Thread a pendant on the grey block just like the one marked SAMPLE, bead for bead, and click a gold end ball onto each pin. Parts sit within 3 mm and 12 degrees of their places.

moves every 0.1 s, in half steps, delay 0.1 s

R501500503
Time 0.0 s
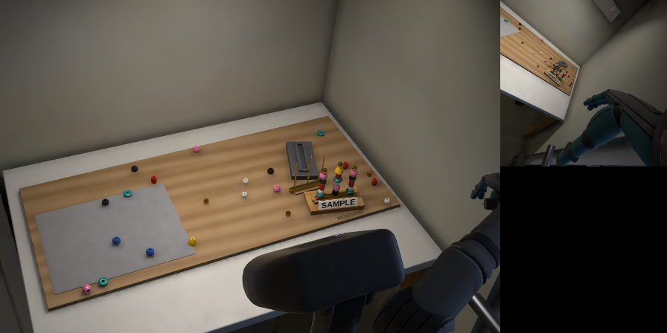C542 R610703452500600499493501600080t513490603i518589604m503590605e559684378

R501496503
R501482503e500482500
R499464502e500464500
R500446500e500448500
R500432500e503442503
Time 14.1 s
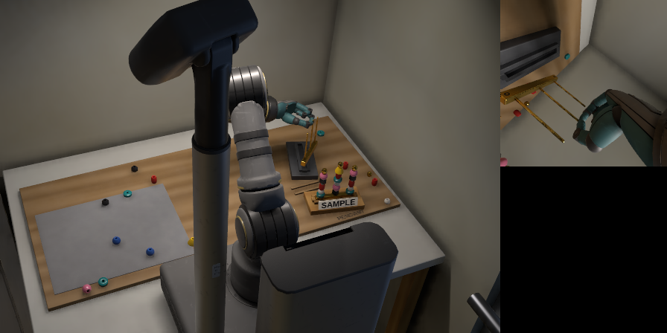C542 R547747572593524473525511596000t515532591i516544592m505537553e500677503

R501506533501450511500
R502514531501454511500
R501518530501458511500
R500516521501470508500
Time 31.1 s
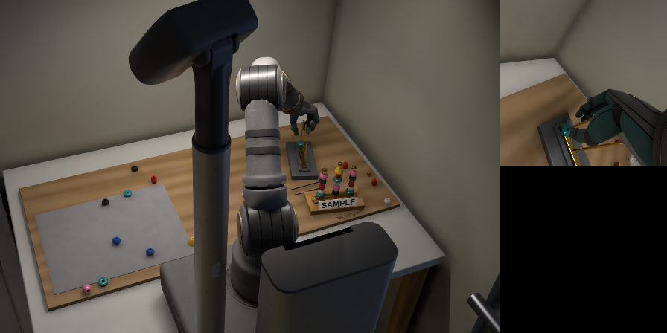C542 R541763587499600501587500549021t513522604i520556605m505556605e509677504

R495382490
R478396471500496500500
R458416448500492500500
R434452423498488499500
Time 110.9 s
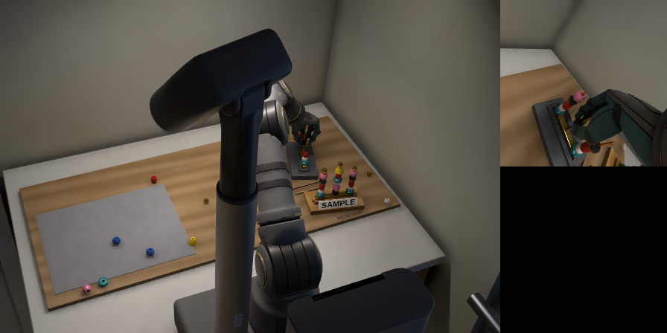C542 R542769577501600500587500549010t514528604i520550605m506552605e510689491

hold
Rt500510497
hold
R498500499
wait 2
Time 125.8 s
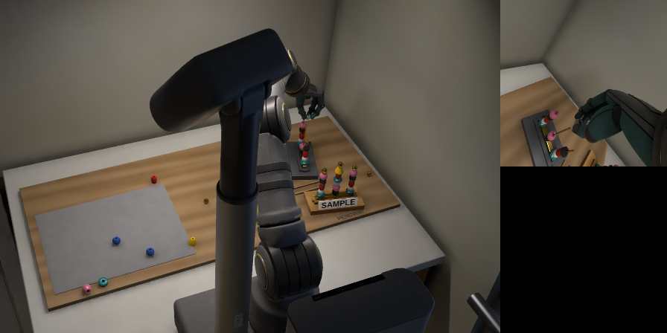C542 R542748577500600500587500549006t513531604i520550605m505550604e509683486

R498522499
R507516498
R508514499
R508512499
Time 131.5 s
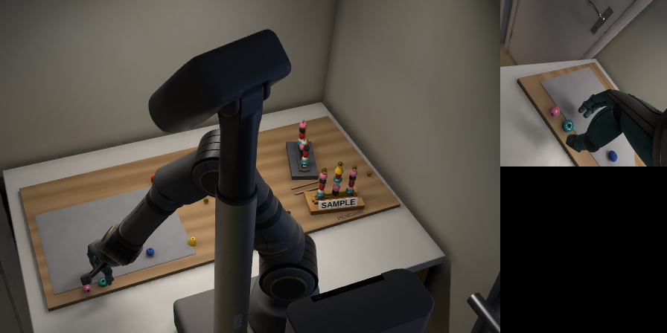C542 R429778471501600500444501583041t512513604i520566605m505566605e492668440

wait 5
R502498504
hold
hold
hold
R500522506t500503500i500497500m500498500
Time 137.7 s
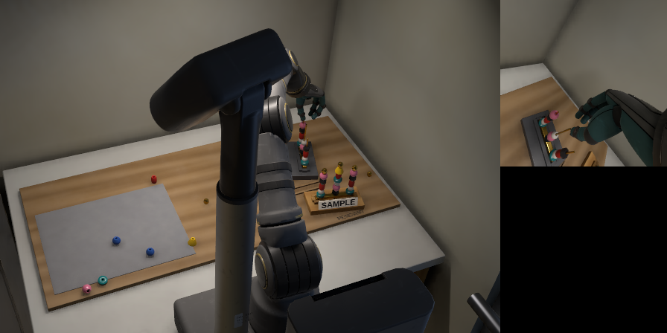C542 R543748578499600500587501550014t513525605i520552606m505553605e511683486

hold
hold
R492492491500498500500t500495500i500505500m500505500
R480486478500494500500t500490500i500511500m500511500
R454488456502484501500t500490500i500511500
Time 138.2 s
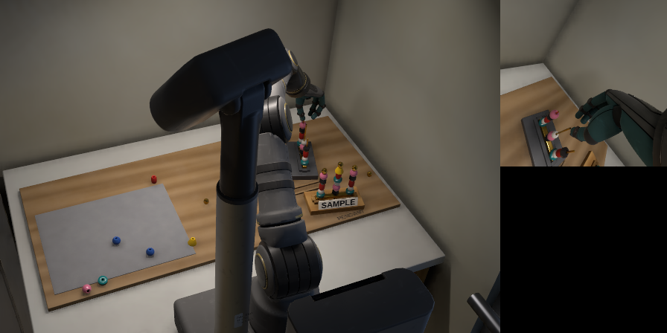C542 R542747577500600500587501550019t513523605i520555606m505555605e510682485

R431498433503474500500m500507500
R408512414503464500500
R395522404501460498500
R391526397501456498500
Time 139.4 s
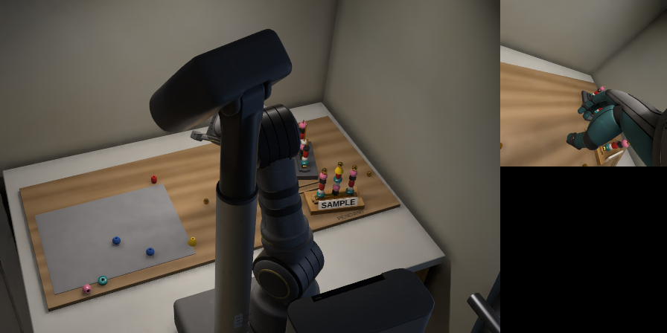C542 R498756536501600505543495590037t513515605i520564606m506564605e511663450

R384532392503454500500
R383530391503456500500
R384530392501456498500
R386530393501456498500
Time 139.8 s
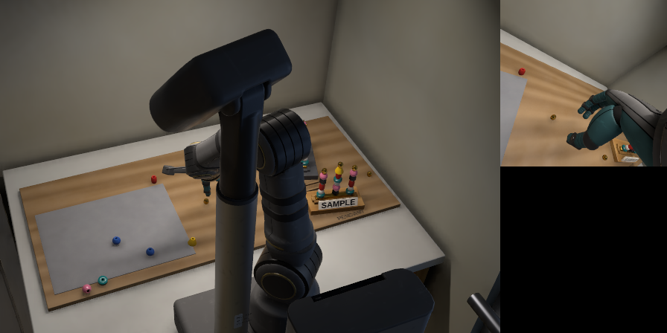C542 R480761520500600507521493598037t513515605i520564606m506564605e513662446

R387530395501456498500
R389530396503456500500
R389532396503456500500
R392530396503454500500
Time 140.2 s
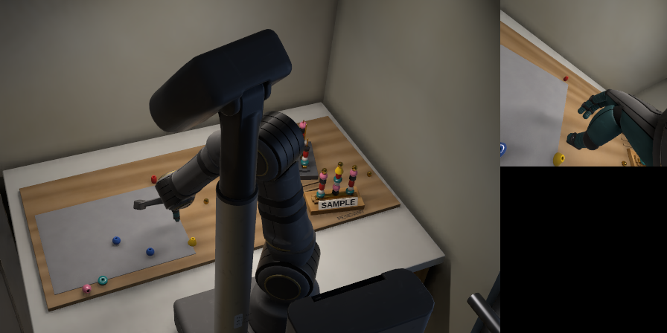C542 R462766504499600509498491600037t513515605i520564606m506564605e508662444

R393530394503454500500
R392532396503454500500
R391532397503456500500
R392532401501458498500
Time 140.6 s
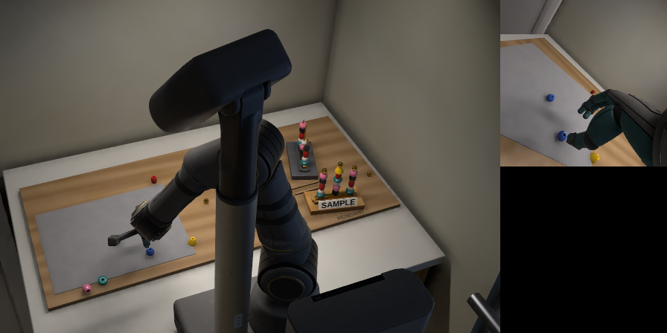C542 R445770488498599511474489596037t513515605i520564606m506564605e500665442

R400530408501460498500e441526474
R421530426500468500500
R445528448502476501500
R469520471
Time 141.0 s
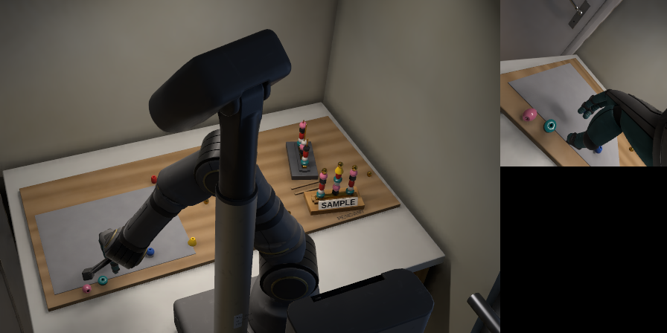C542 R431775474497599511456489589037t513515605i520564606m506564605e491669438

hold
R495504496
hold
hold
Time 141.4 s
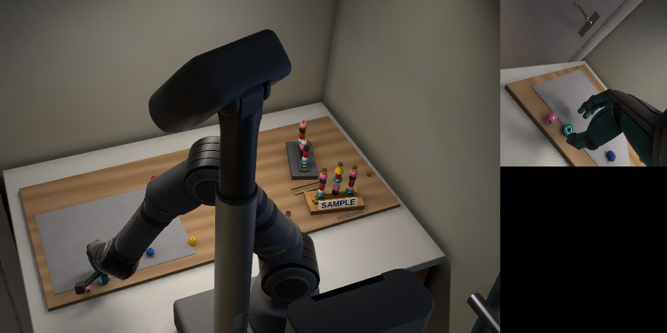C542 R428777472496599511452488587037t513515605i520564606m506564605e489670437

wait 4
R503498503
hold
hold
hold
R502514507487506494500t500504500i500496500m500498500
R502528507477510491500i500498500m500499500
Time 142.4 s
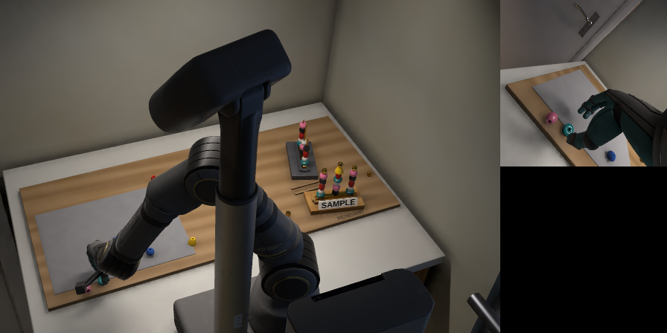C542 R428778472496599510452489587035t513515605i520564606m506564605e489670438

R501538508477510491500t501508499i500496500m500497500
R499538504484506494500t500501500i500499500m500499500
R500528503491504498500t500505499i500496499m500498500
Rt500498500i500499500m500498500
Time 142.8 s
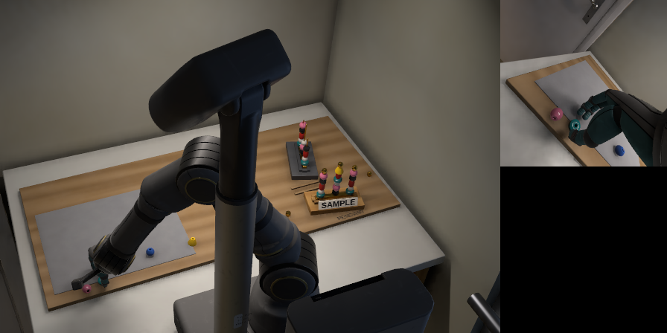C542 R428783472500600500456500590028t513521604i520560605m505562605e486672440

hold
Ri500501500
Ri500502500
hold
Rt500502500i500499500m500498500
R504502498t500504500i500497500m500496500
R504502495
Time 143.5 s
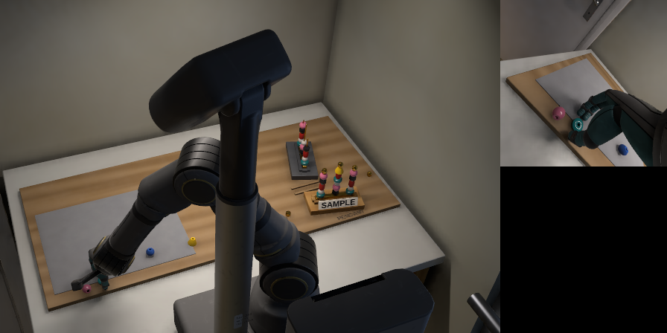C542 R428784472500600500457500590027t513520604i520559605m505559605e485672440

R506502492t500503500i500499500m500499500
R508502491t500508498i500496499m500497499
R506502492t501512497i499493499m500495499
Rt501511497m500495499
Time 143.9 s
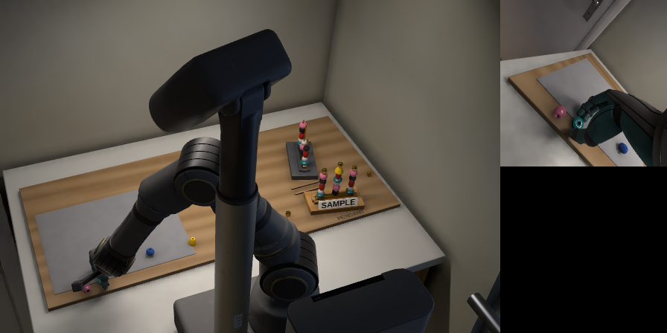C542 R428784471500600500457500590018t513526603i520557605m505556604e486672439

Ri499494499m500496499
Rm500496499
Rt500503499i500495499m500497499
Rt499501500i500496500m500499500
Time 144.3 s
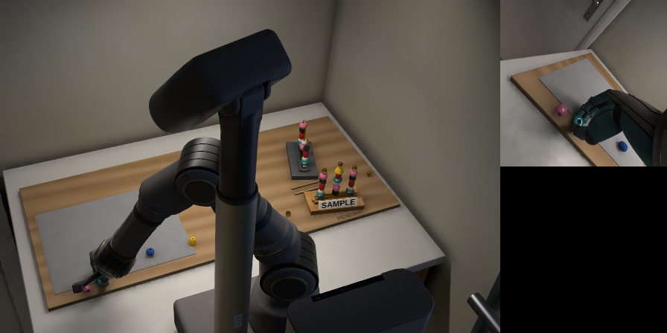C542 R429784471500600500457500590012t514530603i519555605m506553604e486672439

Rt499500500i500498500
R503500500t500501500i500499500
R503500500t501501500i500501500m500501500
R503500497t501500500i500502500
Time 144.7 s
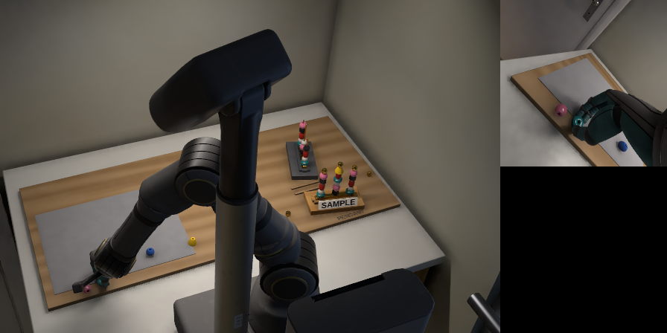C542 R429784471500600500457500590013t513528603i520555605m506554605e486672439

R505500494t500499500i500503500m500502500
R506500492t500498500i500503500m500503500
R508500491t500496500i500504500m500504500
R506500492t500497500
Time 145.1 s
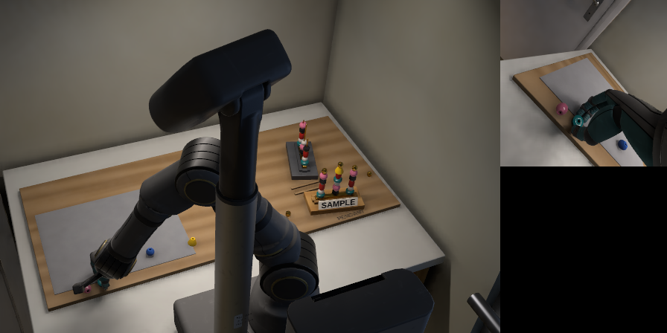C542 R429784470500600500457500590018t513527603i520559605m506556605e486672439

Ri499502500
R500498503
R497498510i499500499
hold
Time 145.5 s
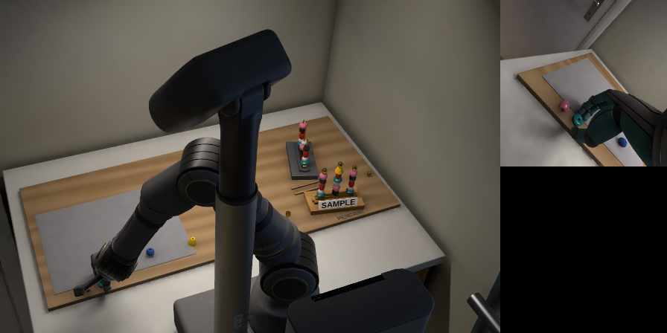C542 R429784469500600500457500590023t513525603i519561605m506559605e486671439

R499500510t500497501i501499500m500501500
Rt500495501
Rt500495501
Rt500496500m500501500
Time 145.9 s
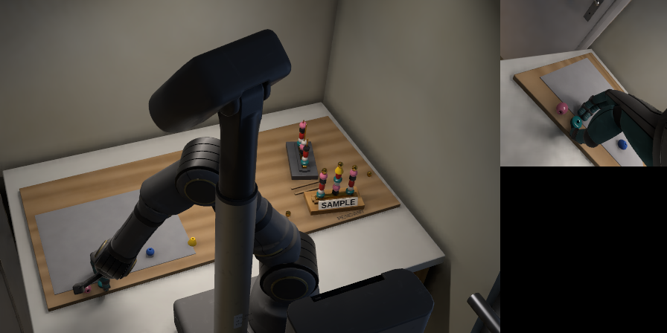C542 R429784470500600500457500590026t513522604i520561605m506560605e486672439

R502498501
Rt500498500
R499500502506500502500
R497502500512500505500
R496504499
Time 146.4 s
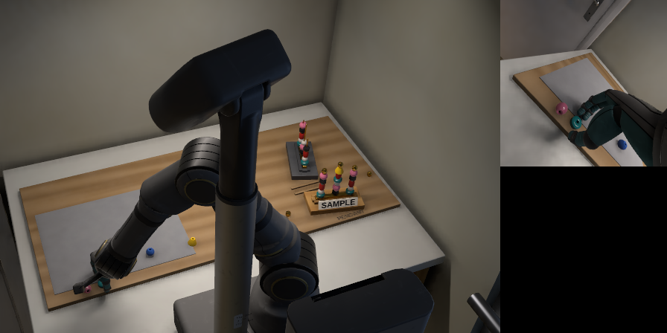C542 R429784470500600501457499590029t513518604i520560605m506560605e486672439

R497502500507500504500
hold
hold
hold
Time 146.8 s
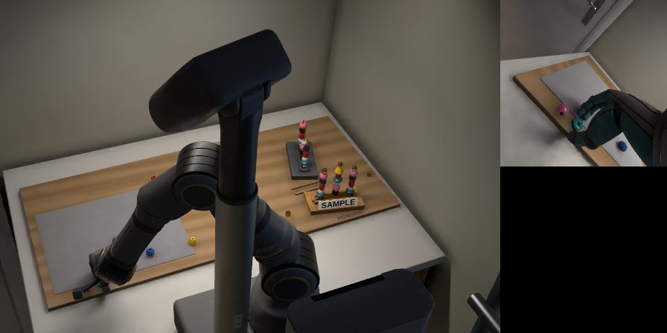C542 R428784470498600505457495590029t513518604i520560605m506560605e485673437

hold
Rt500504500i500496500m500496500
hold
Rt500504500i500496500m500496500
Rt500503500i500495500m500496500
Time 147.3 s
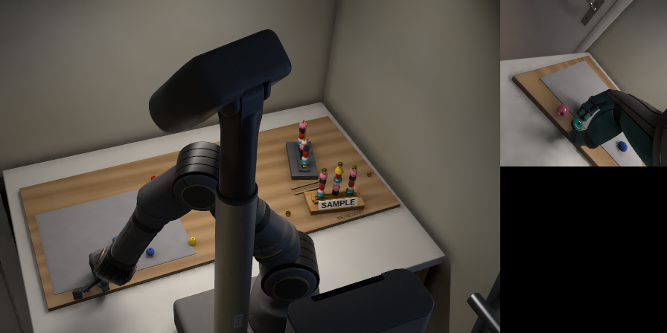C542 R428784470498600505457494590023t513521604i520558605m506557605e485673437

Rt500503500m500496500
Rt500503500
Rm500499500
Rt500508498i499496499m500497499
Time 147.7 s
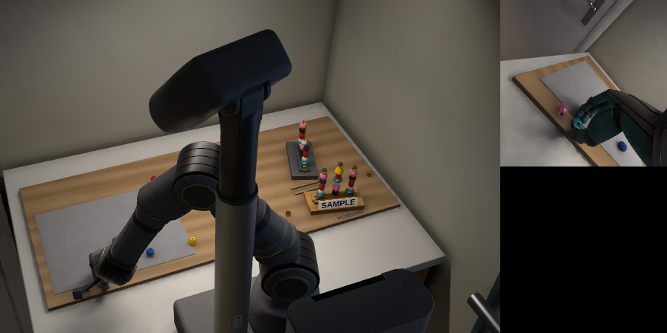C542 R428784470498600505457494590017t513524604i520554605m506553605e485672437

Rt501513496i499493498m499494498
hold
R502494501
R500482500i499494498
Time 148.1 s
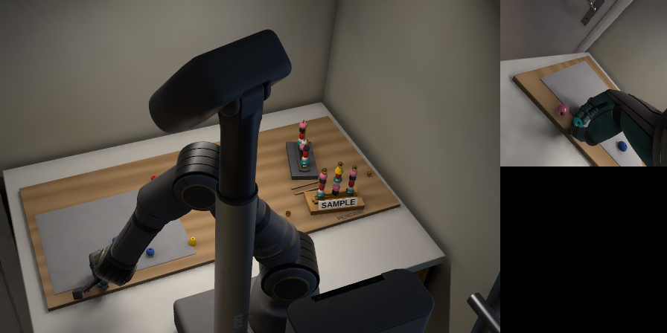C542 R428784470498600505457494590012t513527603i520553605m505551604e485672437

R500470500t500508498m500498499
R500462500t500504499i499496499
R500466500t500502500
Rt499492503i501505502m501504502
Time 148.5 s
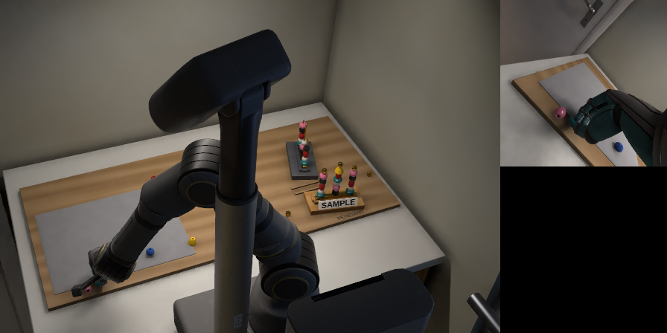C542 R428780470498600505457495590002t514533602i519548604m505549603e488670438

R502488501
Rt499494502
hold
hold
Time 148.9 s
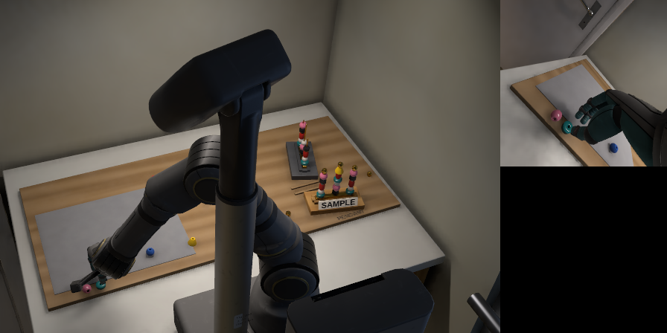C542 R428778470498600505457494590014t513526605i520552605m506553605e489670438

R502498501t500498500i500502500m500502500
Rt500492500i500508500m500508500
R497510503500506500500t500490500i500510500m500510500
R495522503499510502500
R495532503499510502500
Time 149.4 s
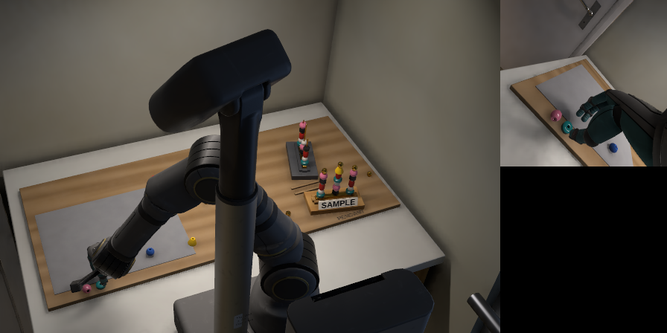C542 R428778470498600505458494591029t512518605i520560605m506561605e488670438

R497532503
R496524507500504500500
R495516512
R496508517
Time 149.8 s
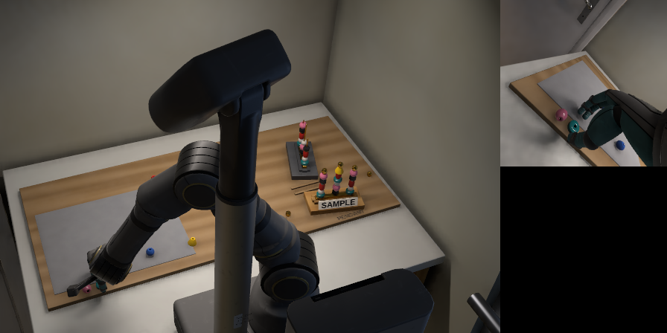C542 R427783470498600505461495592034t512516605i520563605m506563605e484673438

R494502519
R494500519
R494500519
R496500520
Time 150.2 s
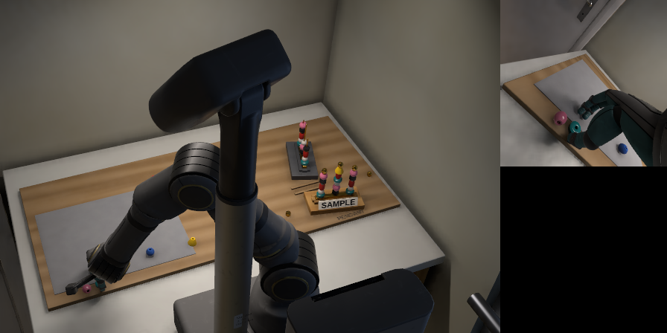C542 R426784473498600505462495592035t512515605i520563605m506563605e483674439

R496498520
Rt501504500
Rt500503500
R502498501
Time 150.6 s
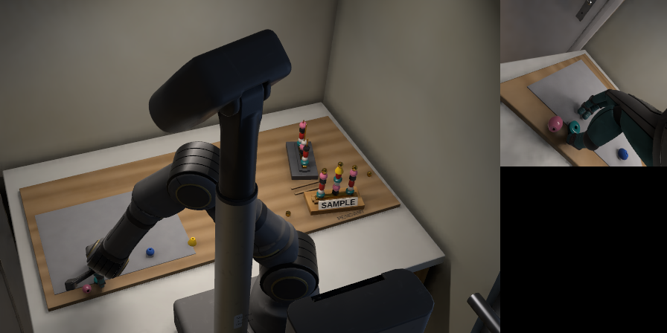C542 R425784475498600505462495592035t513516605i520563605m506563605e483674439

hold
hold
hold
R501498493496500499500t500502500i500497500m500497500
R500500487491500498500t500505499i500498499m500498499
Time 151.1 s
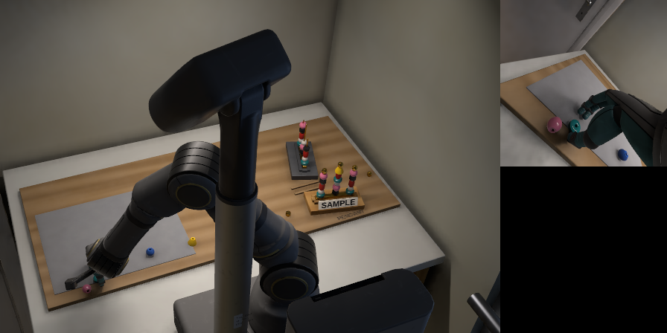C542 R425784475498600505462495592033t513517605i520563605m506563605e483674439

R500502487t500502500i500498500m500498500
R501504493
R501504498t500499500
hold
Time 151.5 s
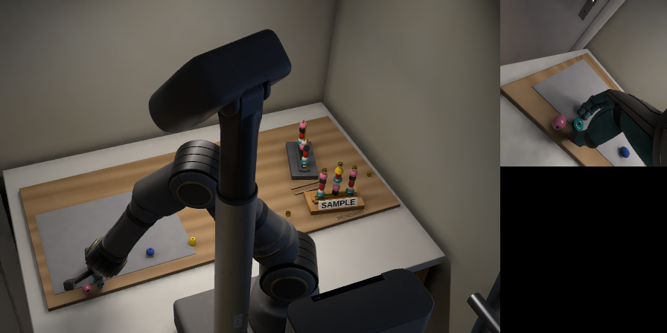C542 R425784473499600502462498592029t513519605i520560605m506561605e483674440

Rm500499500
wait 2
Rt500505500i500495500m500495500
hold
Ri500495500m500495500
Rt500504500i500494500m500496500
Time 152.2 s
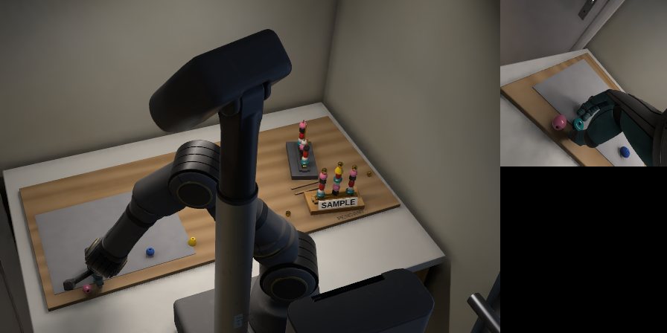C542 R425784473499600502462498592022t513523604i520559606m506557605e483674440

Ri500497499m500499499
Rt501507498i499494499m500497499
Rt501512496i499492498m499494498
Rt501512496m499493498
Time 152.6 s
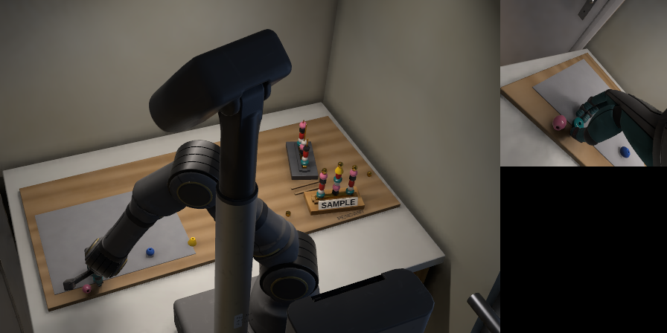C542 R425784473499600502462498592016t513527604i520555605m506555605e483674440

hold
Rt500509498
Ri499493498
hold
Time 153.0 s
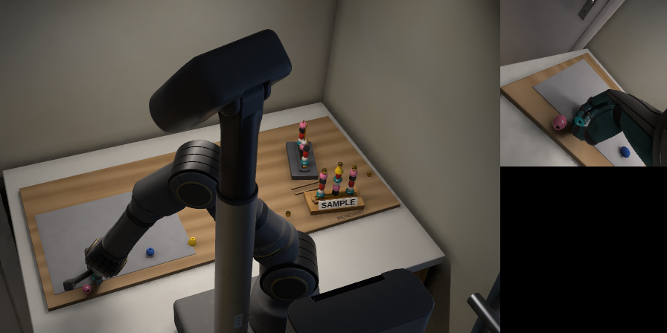C542 R425784473499600502462498592011t513529603i520554605m505551604e483674440

R503496500
R503484500t500508498i499494499
R503472500t500507498i499495499m501497499
R503462503t500503499i499497499m501499500
